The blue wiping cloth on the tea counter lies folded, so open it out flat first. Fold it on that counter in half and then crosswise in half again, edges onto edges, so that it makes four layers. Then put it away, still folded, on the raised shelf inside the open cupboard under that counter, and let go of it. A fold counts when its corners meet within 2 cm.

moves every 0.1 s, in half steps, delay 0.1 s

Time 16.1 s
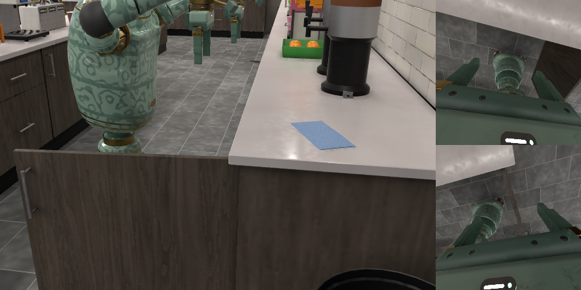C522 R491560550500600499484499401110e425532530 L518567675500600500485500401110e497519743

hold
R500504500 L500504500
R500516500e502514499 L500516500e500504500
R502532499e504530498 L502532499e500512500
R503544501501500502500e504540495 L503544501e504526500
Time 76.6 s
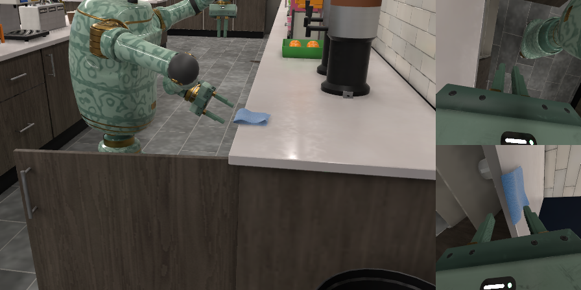C522 R511623616588542480542409493059e476570561 L505570714496596471401500515014e473543787

hold
hold
R500500500500500500500
hold
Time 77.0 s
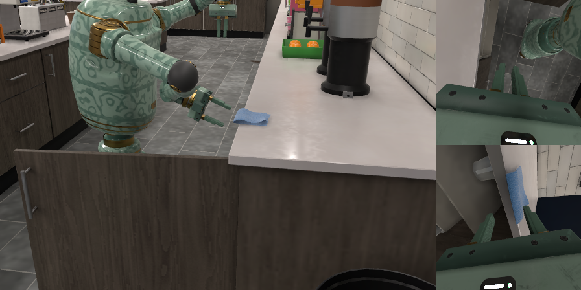C522 R510624617591536480536407494059e475576563 L505570713496596471401500515014e473543787

R500498500503502501504
R502482499512510505500
R502466499521520509500
R504460498525524509500
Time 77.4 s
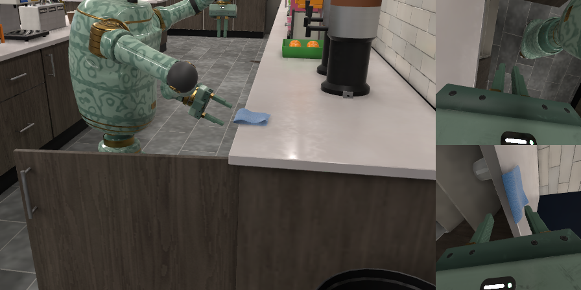C522 R510622617589540477538408487063e475576562 L505570714496596471401500515014e473543787

R504460498526526511504e494506494
R504460498526526511500e502500499
R506460499526526511503e511478503
R511466499528526510500e519448506
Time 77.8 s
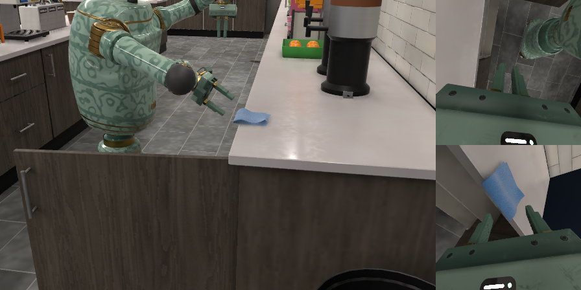C522 R511614616580552470540417461070e473577560 L505570714496596471401500515014e473543787

R512472498527526508503e519430506
R518478495526526511500e509448500
R522484495526526511504
R528494494526524511500
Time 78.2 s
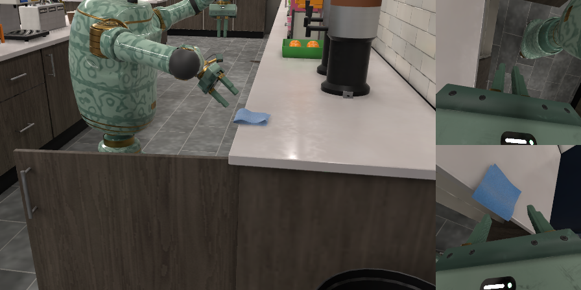C522 R515608616570564467536430438077e476566561 L505570714496596471401500515014e473543787

R535500492526524511504
R539504492526526511500
R539506492528526510504
R539508492528524510500
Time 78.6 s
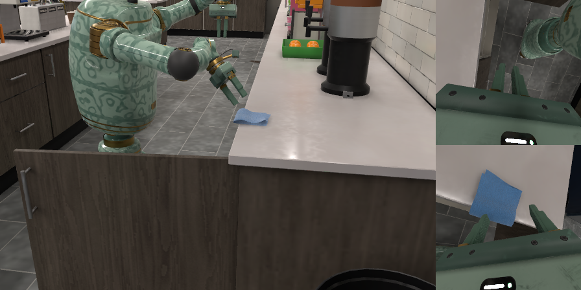C522 R523608614558576469527447420085e476566560 L505570713496596471401500515014e473543787

R539508492528524510504
R539506492525524509500
R540506494525524509504
R540506494528526510500
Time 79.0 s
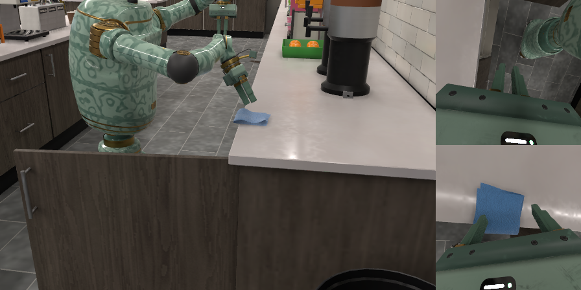C522 R531610612546585475514466407093e475568560 L505570713496596471401500515014e473543787

R540506494528526510503
R540506494527524508500
R540506494527524508504
R541506496526524511500
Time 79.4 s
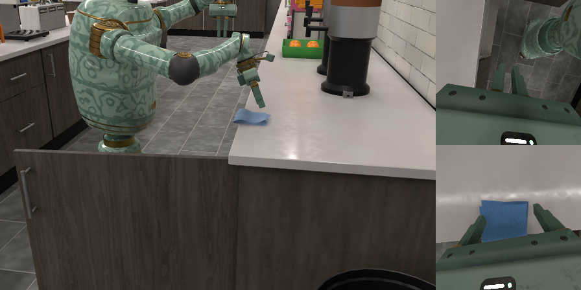C522 R541612611535593488495489401100e476570562 L505570713496596471401500515014e473543787

R538504495525524509500
R523502496516514505500
hold
hold
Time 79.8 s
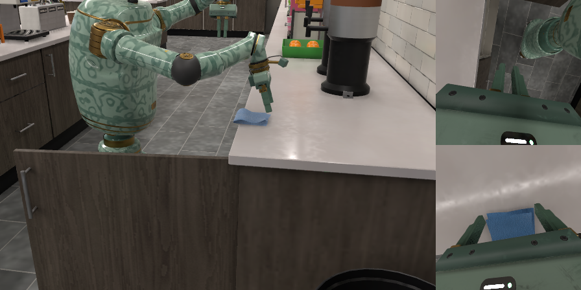C522 R547613610529596496485500401100e477571564 L505570713496596471401500515014e473543787

hold
R505516497500510500500
R510534492500516500500
R504540495497514499500
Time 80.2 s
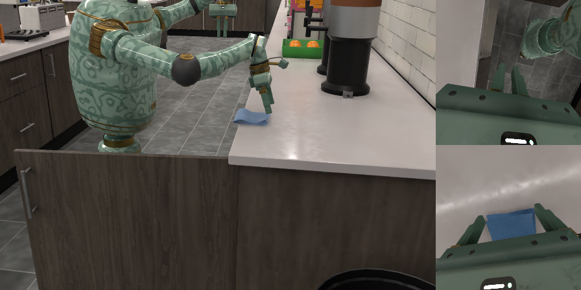C522 R548617609529596494479500402100e478572565 L505570714496596471401500515014e473543787

R496534500
R493528504500502500500
R493526504
R495516503
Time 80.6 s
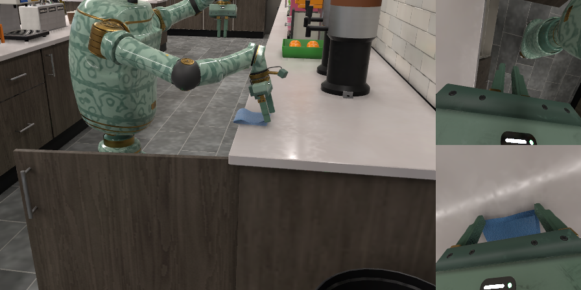C522 R547623610528596492475500403100e477575565 L505570714496596471401500515014e473543787

hold
hold
hold
hold
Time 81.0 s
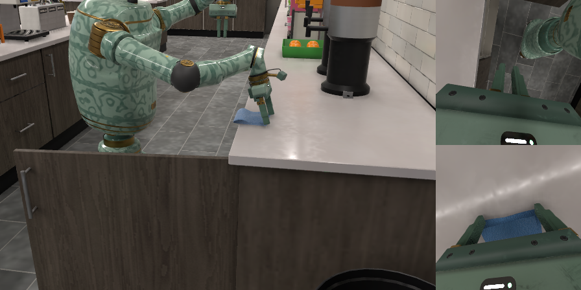C522 R547624610529596493475500403100e477576565 L505570714496596471401500515014e473543787

R498502501
hold
R498504501
hold
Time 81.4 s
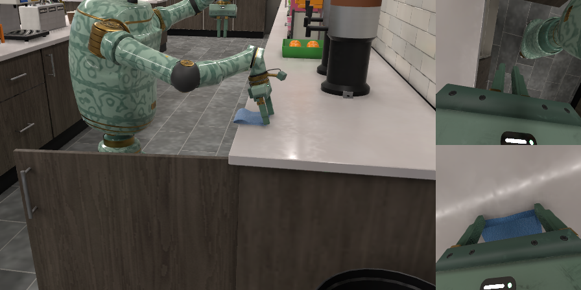C522 R547624610529596493475500403100e477576565 L505570714496596471401500515014e473543787

R499504498
hold
hold
R496504500
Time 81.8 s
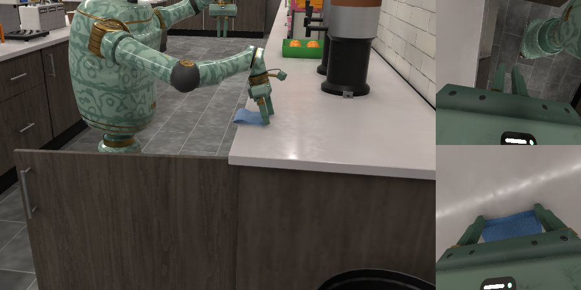C522 R547624610529596493476500403100e477576565 L505570714496596471401500515014e473543787

R481506503498498501500
R464506506498496501500
R455506506498494501500
R455506504498494501500
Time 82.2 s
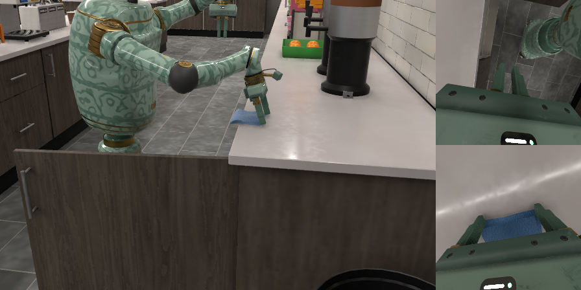C522 R542624611529595494477501403100e475576563 L505570714496596471401500515014e473543787

R455506504498494501500
R454508507496494502500
R454508507497494504500
R457508505497494504500
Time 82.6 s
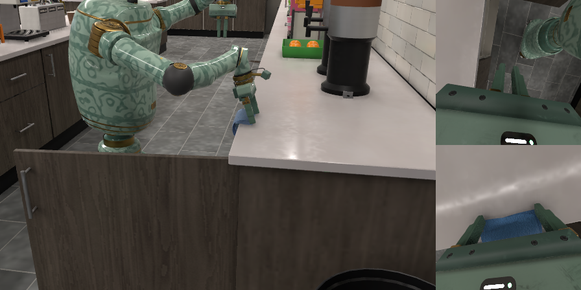C522 R533624613530595494481500402100e472577559 L505570714496596471401500515014e473543787

R471508502
hold
hold
hold
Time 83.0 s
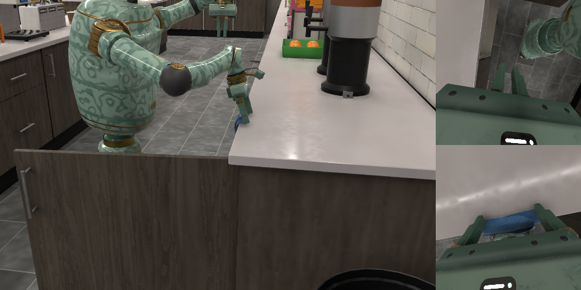C522 R529624613530595495483500401100e470577556 L505570714496596471401500515014e473543787

R497506499498498501500
hold
hold
hold
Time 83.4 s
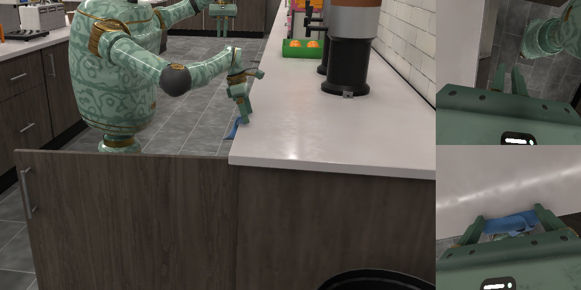C522 R529624613530595496484501401100e470577556 L505570714496596471401500515014e473543787

hold
hold
hold
hold
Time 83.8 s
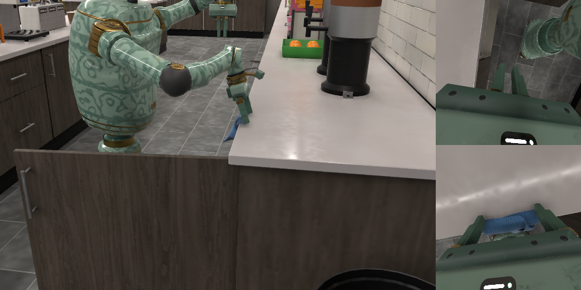C522 R529624613530595496484501401100e470577556 L505570714496596471401500515014e473543787

hold
hold
hold
hold
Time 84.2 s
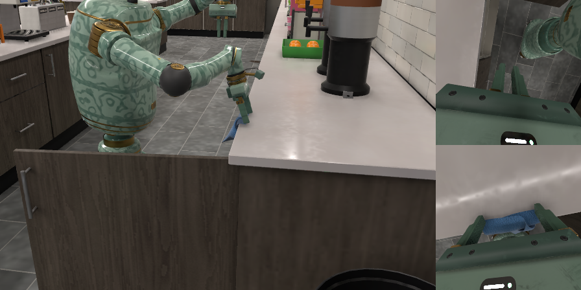C522 R529624613530595496484501401100e470577556 L505570714496596471401500515014e473543787

hold
hold
R504508498
R522506495
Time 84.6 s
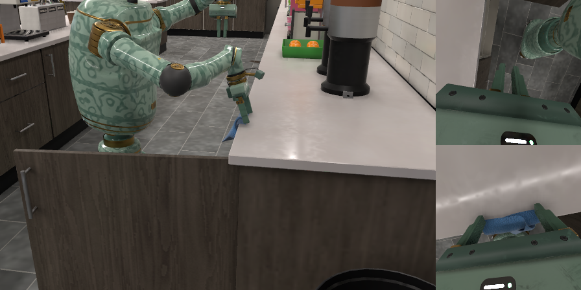C522 R529624613530595496484501401100e470577556 L505570714496596471401500515014e473543787

R544506492
R556506490496498502500
R559506491
R558506489
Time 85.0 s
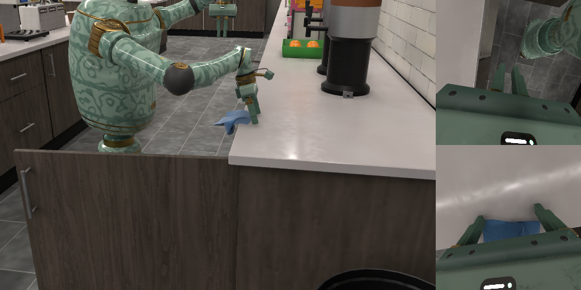C522 R538624612529596496485500401100e473577559 L505570714496596471401500515014e473543787

R555506488
R555506488
R558506489
R558506489
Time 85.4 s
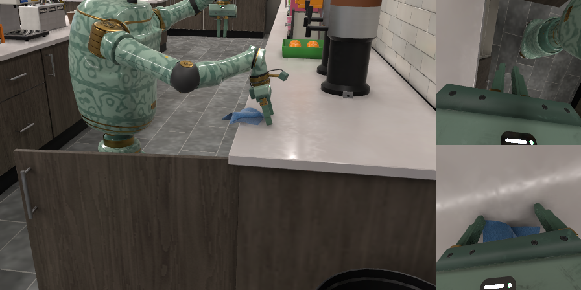C522 R549624610529596496485500401100e477577565 L505569714496596471401500515014e473543787

R552506490
R530506493496500500500
R511506496
R503506496497500499500
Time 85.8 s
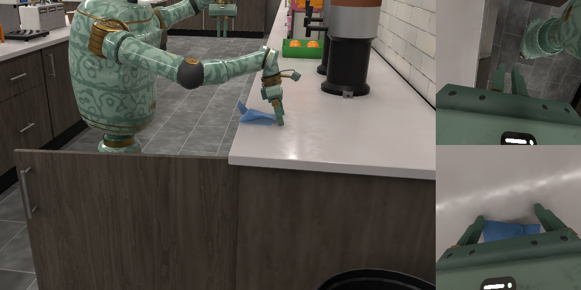C522 R557624609528596496485500401100e480576572 L505569714496596471401500515014e473543787

hold
hold
hold
R504484498
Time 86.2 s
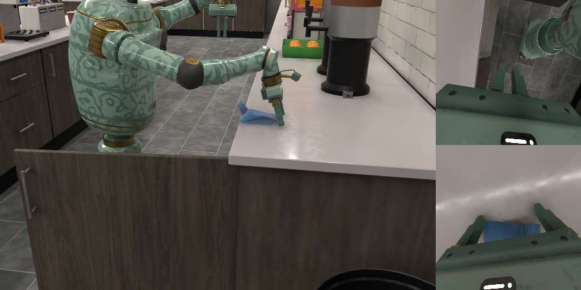C522 R558624609529596496486500401100e480576572 L505569714496596471401500515014e473543787

R507468496496502500484
R501464493497506499500
R491472487498508501468
R485476481500512500500
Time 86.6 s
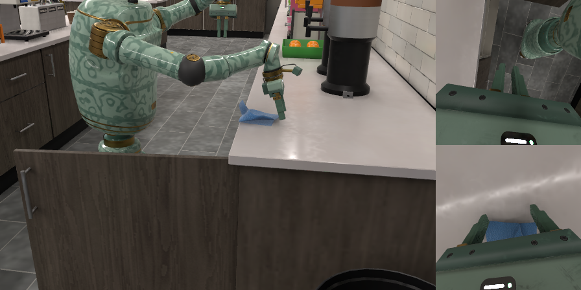C522 R558618607528596493482499402060e481572571 L505570714496596471401500515014e473543787

R481482478499514498477
R478484476499516498500
R479482478500516500477
R479482478500516500500
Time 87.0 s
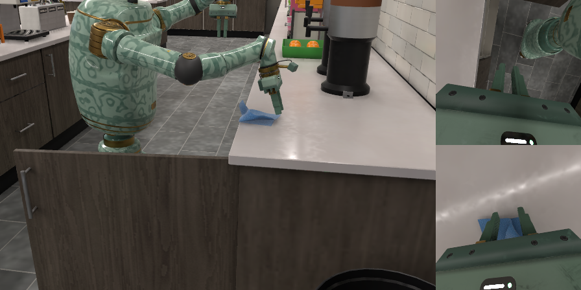C522 R554615603529595490472499404024e479571567 L505570713496596471401500515014e473543787

R480484479500514500500
R487490489500508500500
R495496496
hold
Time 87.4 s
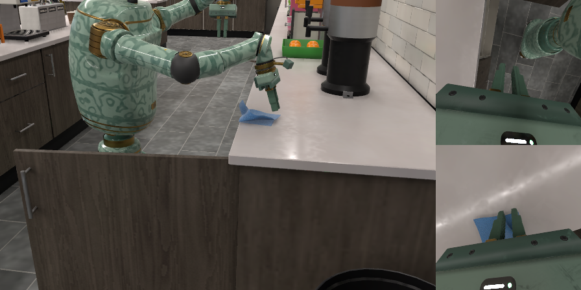C522 R551612600528595488465499406014e477569563 L505569713496596471401500515014e473543787

hold
R491514500504498500495
R484526500508496498493
R481532499510496497500
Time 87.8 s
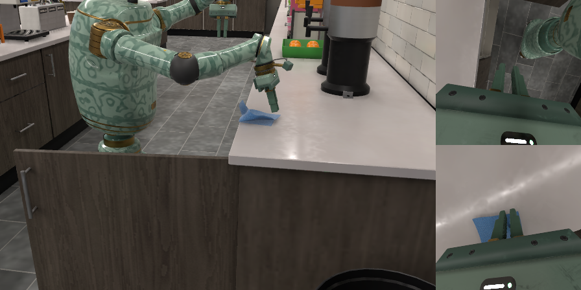C522 R550614600528595490466501406004e477570562 L505570714496596471401500515014e473543787

R484530500510496497500
R489528501
R495524503
R496522502
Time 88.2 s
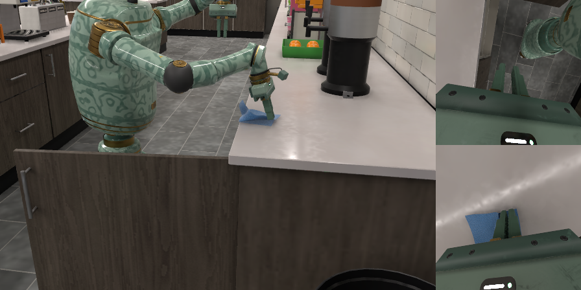C522 R547621600530595496468506406004e473575558 L505570713496596471401500515014e473543787

R496520502
R498512501
R498504501
hold
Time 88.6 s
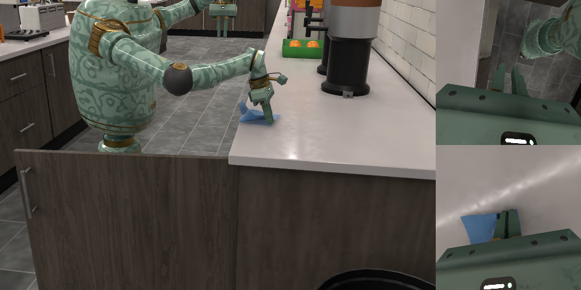C522 R547624600530595496468506406004e472577559 L505570713496596471401500515014e473543787

hold
hold
R500502500
hold
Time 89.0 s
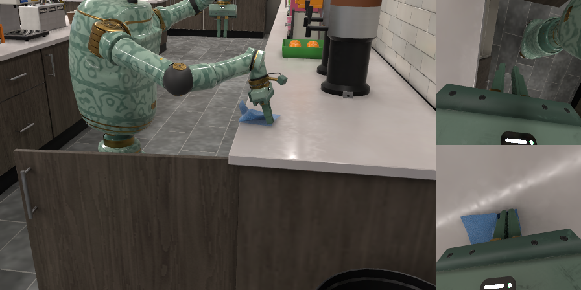C522 R547624600530595496468506406004e472577559 L505570713496596471401500515014e473543787

R498504501
R498504501500500500509
R500504504
R501504506501500502511
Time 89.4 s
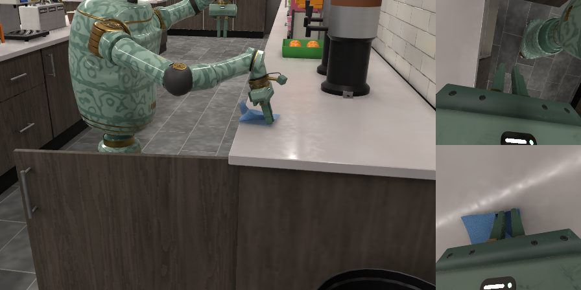C522 R547624601530595496468506406013e472577559 L505570714496596471401500515014e473543787

R503504510
R504504511500500500512
R503504514
R503504514500500500510
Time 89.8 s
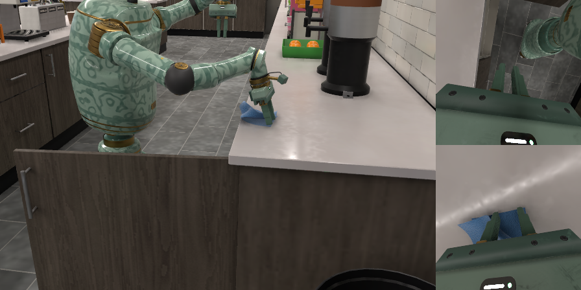C522 R548624603530595496468506406036e474577561 L505570714496596471401500515014e473543787

R505504513
R504504511
R503502510
hold
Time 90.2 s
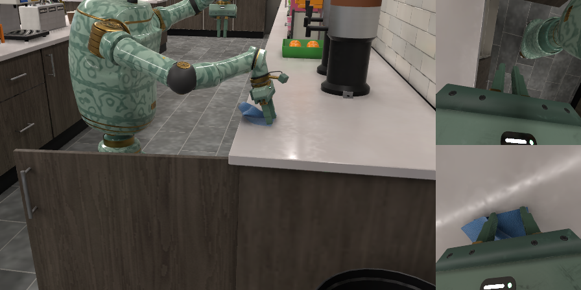C522 R548624605530595495468505406046e475577562 L505570713496596471401500515014e473543787

hold
hold
R500504500
R500506500498500501500
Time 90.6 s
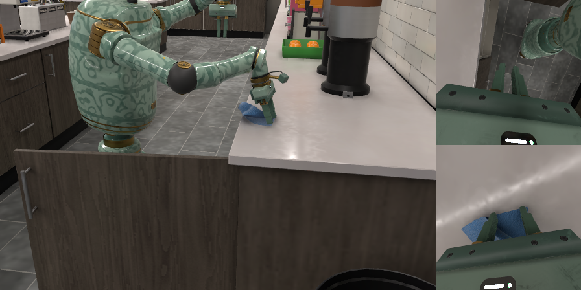C522 R549624605530595495468506406046e475577563 L505569714496596471401500515014e473543787

R499506503495500503500
R499506503494500501500
R490506503496498500500
R472506504498494501500
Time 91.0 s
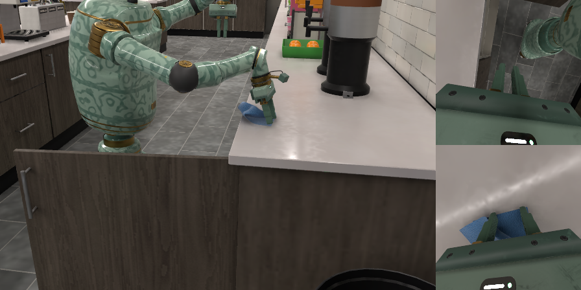C522 R548624605529595492468501405046e476576564 L505570714496596471401500515014e473543787

R459506504501490502500
R452506504501488502500
R450506505500488500500
R450506505500488500500
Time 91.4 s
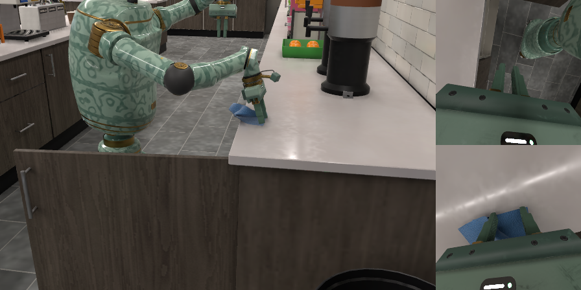C522 R540624606529595493475501403046e473577559 L505570714496596471401500515014e473543787

R450506505501488502500
R447506504499488503500
R458506502499492503500
R478506501501496502500
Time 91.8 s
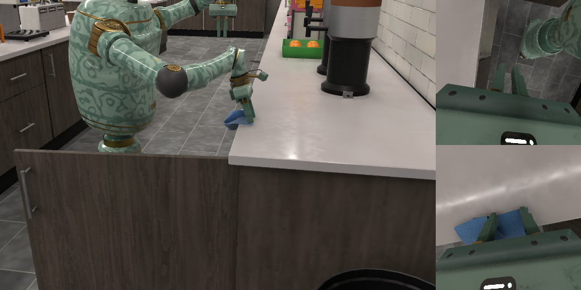C522 R530624607530595495483501401046e468577554 L505570714496596471401500515014e473543787

hold
hold
hold
hold
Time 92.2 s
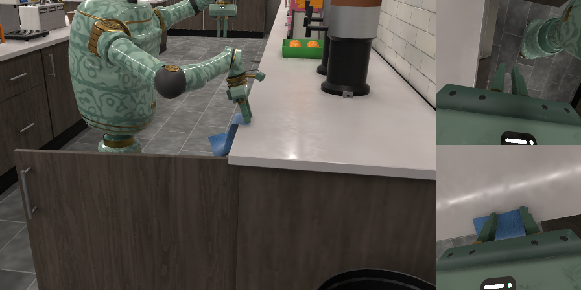C522 R529624607530595496484501401046e467577552 L505570714496596471401500515014e473543787

hold
R498506501
hold
hold
